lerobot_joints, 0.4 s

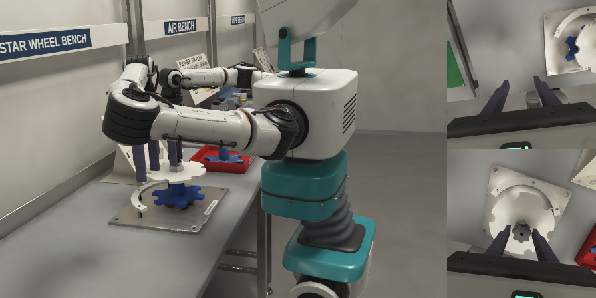R joints 95 18 -86 85 -86 96 -131, 484 -50 176, 0 0 -100, 31 -95 0, 57. L joints 115 56 -95 116 -70 98 -110, 382 238 247, 0 0 -100, 17 -99 0, 66. Torso joints 374. Base. Camera -247 1072 629, 42 -85 -31, -90 -44 -3
{"right_j1.pos": 94.6, "right_j2.pos": 17.8, "right_j3.pos": -86.2, "right_j4.pos": 84.5, "right_j5.pos": -86.0, "right_j6.pos": 95.7, "right_j7.pos": -130.9, "right_grip.pos": 44, "left_j1.pos": 115.4, "left_j2.pos": 56.3, "left_j3.pos": -95.4, "left_j4.pos": 116.4, "left_j5.pos": -70.3, "left_j6.pos": 97.7, "left_j7.pos": -109.6, "left_grip.pos": 51, "t1.pos": 374.2, "forward.pos": 0.0, "left.pos": 0.0, "turn_left.pos": 0.0}

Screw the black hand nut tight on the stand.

{"right_j1.pos": 94.6, "right_j2.pos": 17.8, "right_j3.pos": -86.2, "right_j4.pos": 84.5, "right_j5.pos": -86.0, "right_j6.pos": 95.7, "right_j7.pos": -130.9, "right_grip.pos": 26, "left_j1.pos": 115.4, "left_j2.pos": 56.3, "left_j3.pos": -95.4, "left_j4.pos": 116.4, "left_j5.pos": -70.3, "left_j6.pos": 97.7, "left_j7.pos": -109.6, "left_grip.pos": 51, "t1.pos": 374.2, "forward.pos": 0.0, "left.pos": -0.1, "turn_left.pos": 0.0}
